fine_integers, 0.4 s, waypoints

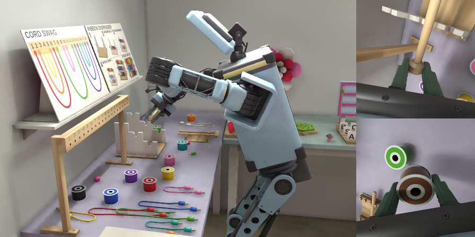R 558 -453 108, -1 27 -96, 50 -83 -24, 57. L 477 56 224, 67 5 -74, -74 -4 -67, 24. Base. Camera 43 1544 685, 19 -94 -29, -98 -19 -2
55801,-45256,10819,-27751,-7483,-905,5671,47706,5596,22364,-18328,17339,-6491,2387,0,0,0

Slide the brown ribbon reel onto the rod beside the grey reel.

51146,-35304,14684,-21734,-5895,-2763,4718,47708,5578,22385,-18347,17332,-6522,0,-22,-11,-2
